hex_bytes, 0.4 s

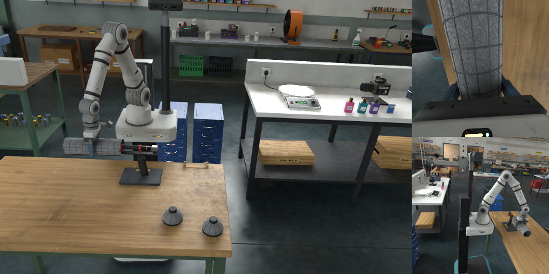R -499 792 1326, 0 100 0, 1 0 -100, 79. Base. Camera 948, 2 47 89, 100 -5 0

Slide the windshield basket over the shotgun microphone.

8757F47F880080080057B800800800
